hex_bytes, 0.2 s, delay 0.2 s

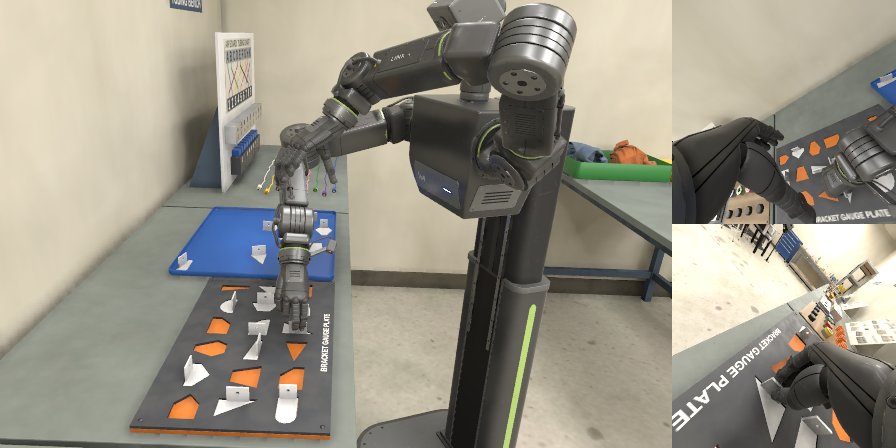R -56 536 865, -4 100 -3, 8 -2 -100, 0, tips 13 34 105, 20 45 105, 6 44 106, -9 36 47, -18 35 43. L -43 247 876, 0 100 0, 94 0 33, 81, tips 13 10 103, 18 -89 104, 3 -90 105, -11 -90 102, -24 -88 86. Base. Camera 571, 1 35 94, 100 -4 0

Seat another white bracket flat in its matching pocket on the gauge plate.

800800800800800800F418017E580380381F80180381A802800800800800800800800800800800800800000800800800800800800800800800800800800800800800800800800
